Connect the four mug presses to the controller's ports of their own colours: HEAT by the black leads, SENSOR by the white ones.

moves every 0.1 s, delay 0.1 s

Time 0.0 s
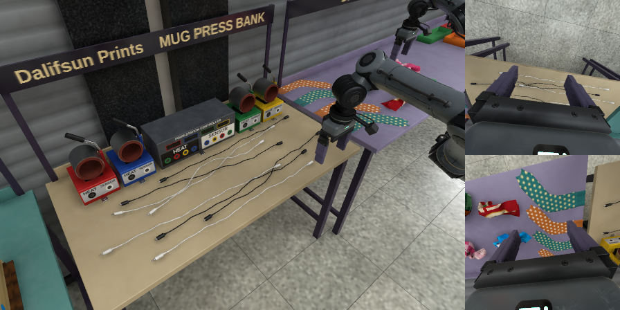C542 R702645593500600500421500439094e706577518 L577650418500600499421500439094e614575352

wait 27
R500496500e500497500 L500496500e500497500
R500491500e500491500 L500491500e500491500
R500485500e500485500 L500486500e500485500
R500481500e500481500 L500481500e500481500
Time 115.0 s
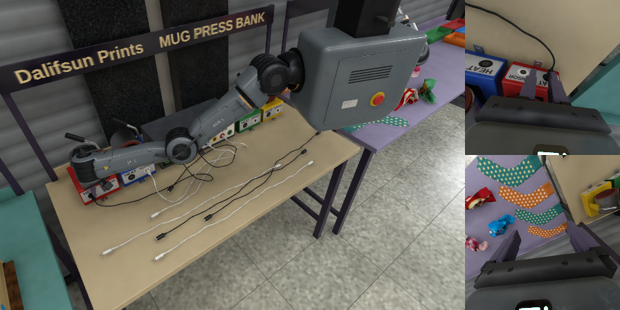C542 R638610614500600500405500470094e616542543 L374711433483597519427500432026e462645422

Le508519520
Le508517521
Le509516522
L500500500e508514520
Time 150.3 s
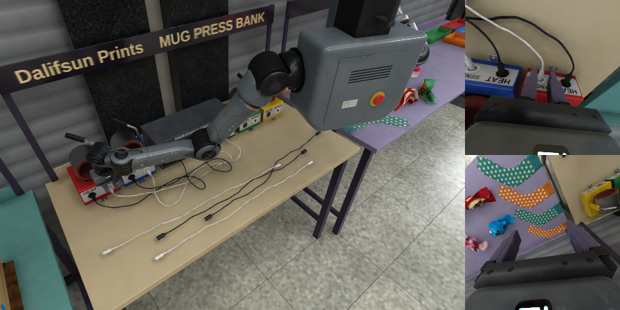C542 R638610614500600500405500470094e616542543 L383714440484597519421499438023e477666450

L502496498
hold
hold
hold
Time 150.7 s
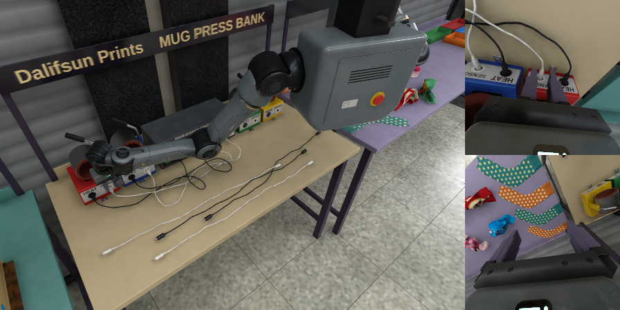C542 R638610614500600500405500470094e616542543 L384712439485597519421500438023e478667451

R500496500e500496500 L500496500e500496500
R500490500e500490500 L500490500e500490500
R500484500e500483500 L500484500e500484500
R500479500e501480500 L500479500e500480500
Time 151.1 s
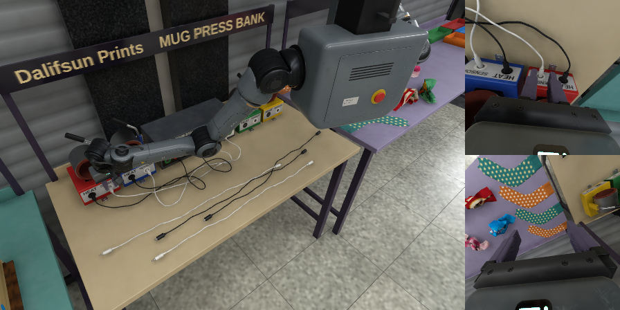C542 R638607614500600500405500470094e617540543 L384709439485597519421500438023e477665451

R500474500e503477500 L500474500e499479502
R500476500e502478500 L500476500e499479501
R500478500e501479500 L500479501e500479500
R500480500e500480500 L500480500e500479500
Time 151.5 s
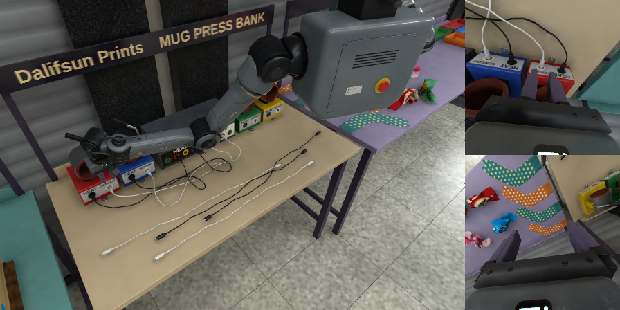C542 R638597614500600500405500470094e617531543 L384698439485597519421500438023e477656451

R500480500e500480500 L500480500e500480500
R500481500e500481500 L500480500e500480500
R500481500e500480500 L500480500e500480500
R500480500e500480500 L500480500e500480500
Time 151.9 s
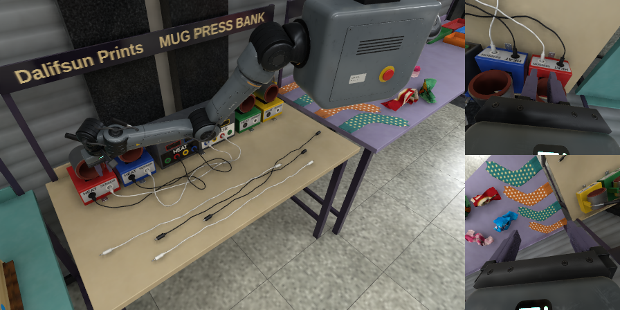C542 R638588614500600500405500470094e617522543 L384689439485597519421500438023e477646451

R500480500e500480500 L500481500e500480500
R500481500e500481500 L500481500e500480500
R500482500e499481500 L500482500e500481499
R500484500e498482501 L500484500e501481499
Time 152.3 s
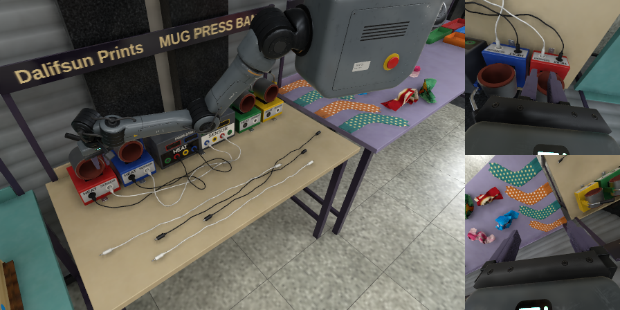C542 R638579614500600500405500470094e618513543 L384680439485597519421500438023e477638451

R500489500e496485501 L500489500e502484498
R500495500
R500499500
hold
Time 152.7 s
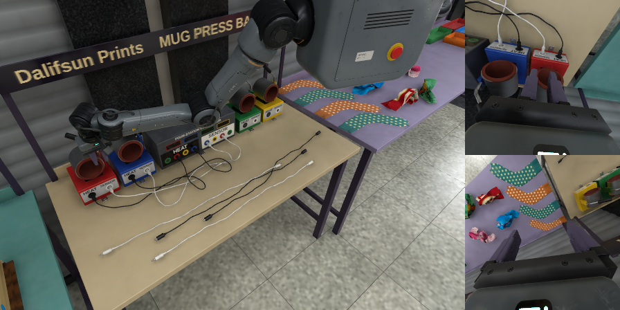C542 R638575614500600500405500470094e616507543 L384677439485597519421500438023e478631451

hold
hold
B500500501
L500499500 B500500509
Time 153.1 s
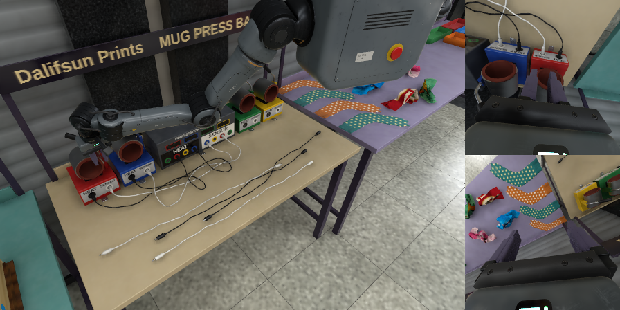C542 R638575614500600500405500470094e617507543 L384677439485597519421500438023e478631451

B500500524
B500500541
B500500554
B500500562
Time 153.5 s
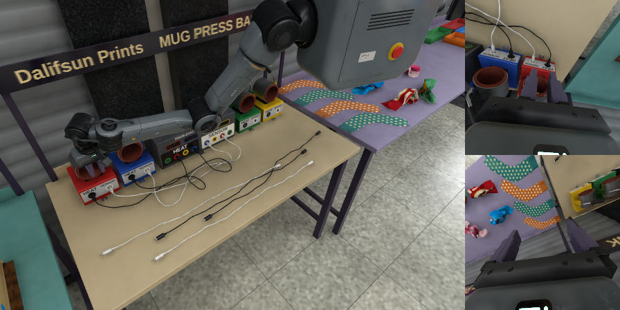C542 R624575618500600500408500462094e611507545 L386676420483597518427500431023e478631443

B500500565
B500500562
B500500554
B500500541
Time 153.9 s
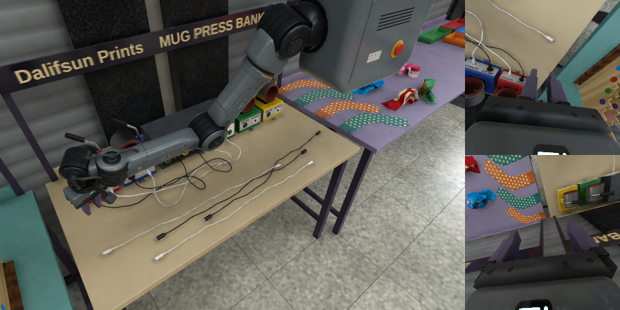C542 R592575622500600500417500444094e593507547 L397676381480597514442500419023e483631422

B500500526
hold
hold
hold
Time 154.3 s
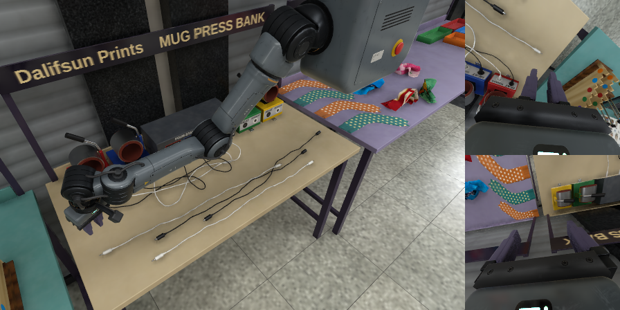C542 R581575622500600500421500439094e585507547 L403676369479597513447500415023e487631413

hold
hold
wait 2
R500501500
R501504500500502500500
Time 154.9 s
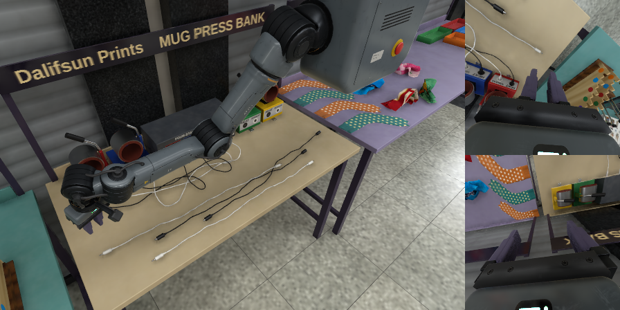C542 R581575622500600500421500439094e586507547 L403676369479597513447500415023e487631413

R503508501499503499500
R505511501498505499500
R506515501498506499500
R507518501498508499500e494512507
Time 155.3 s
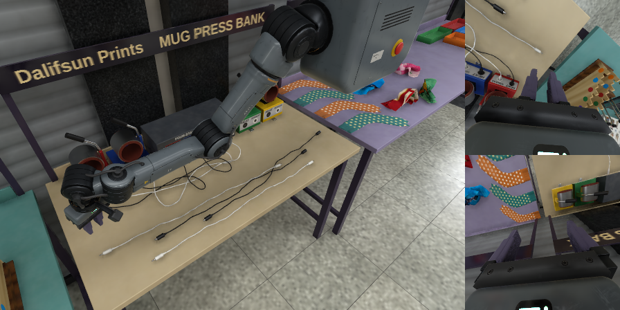C542 R583579622501600498417500444094e585508548 L403676369479597513447500415023e487631413

R509522501498509498500
R511525501498511498500
R513528501497513498500e493517510
R515530500497514497500
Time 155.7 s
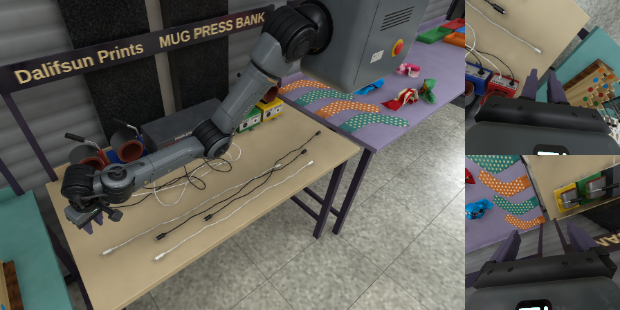C542 R587589622503600495409500458094e583513551 L403676369479597513447500415023e487631413

R517533499497515496500e492522511
R520535498497516495500
R522537497498517495500e492528511
R525538496499518494500e491531511
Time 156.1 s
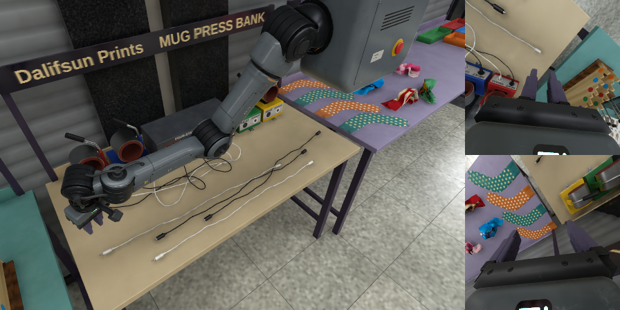C542 R596604622507599489402505480094e580523557 L403676369479597513447500415023e487631413

R528539495499519493500e492532511
R531539494499521492500e493534511
R533539492500521491500e493537510
R535539490501521490500e494538508
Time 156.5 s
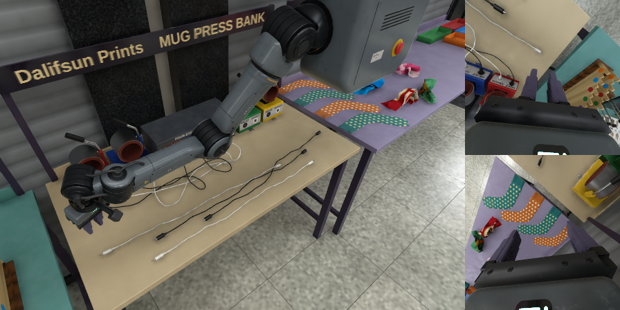C542 R609622619514598484402516511094e576537562 L403676369479597513447500415023e487631413

R538538489502522490500e495541506
R541536488503522489500e497543505
R543533487504522487500e498544503
R544530486505521487500e500546500
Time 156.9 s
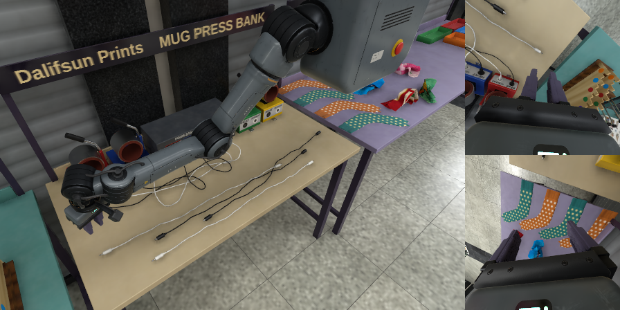C542 R626638614524595481415530543094e574555565 L403676369479597513447500415023e487631413

R546528485507521486500e501548498
R548525484508520485500e502548495
R548521484509519485500e505549493
R547516484510518485500e507549490
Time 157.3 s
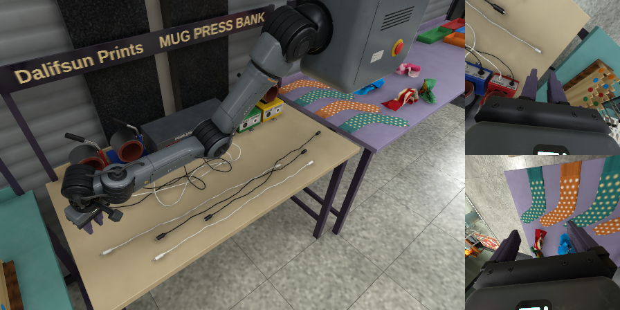C542 R647650607538590481442540571094e575576564 L403676369479597513447500415023e487631413

R546513484511516485500e509549487
R545510485512515485500e511549484
R544506486513514485500e513548482
R542503487514512485500e515547479
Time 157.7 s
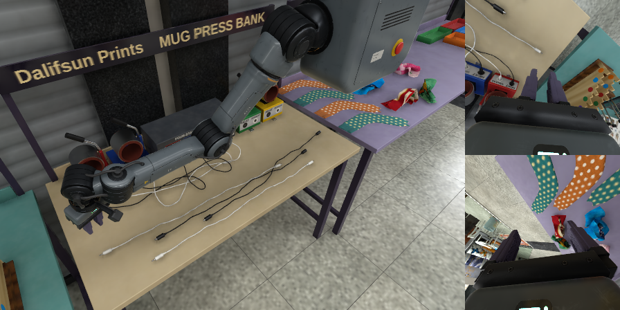C542 R667655600554583485471535589094e579598559 L403676369479597513447500415023e487631413

R539500488515509485500e517546475
R535498490515507486500e519543472
R531497491515506488500e521540471
R527495492515504489500e523538469
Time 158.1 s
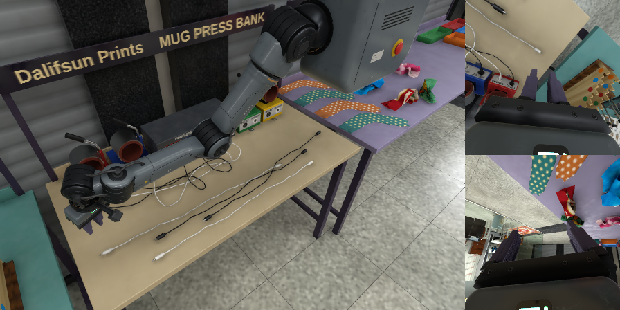C542 R684655595569572494490518598094e587618549 L403676369479597513447500415023e487631413

R523495494515502490500e524535467
R519495495515501491500e525532465
R515496496515500493500e527529464
R511497496514498495500e528525463
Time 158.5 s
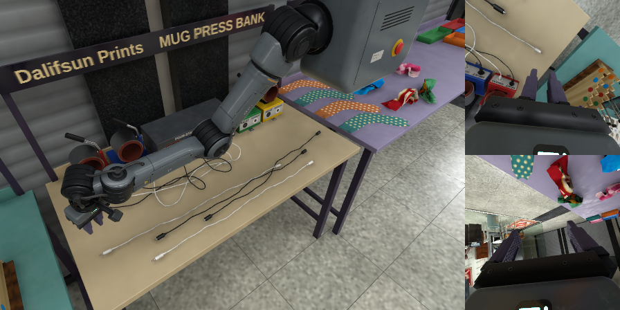C542 R693653593579561507494495600094e598634535 L403676369479597513447500415023e487631413

R507498496512497496500e528521462
R503501496511496498500e528518461
R500503495510495500500e528515461
R497504494509495501500e528512461
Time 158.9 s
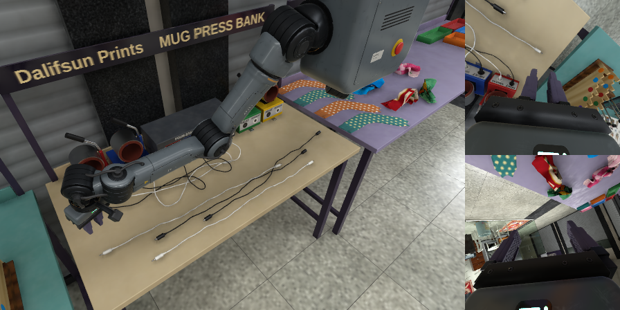C542 R696653591581555522489477597094e610643518 L403676369479597513447500415023e487631413

R495506493508495502500e528508461
R493508492507495503500e528505462
R492510490506495505500e527502463
R491512488504495506500e526499465
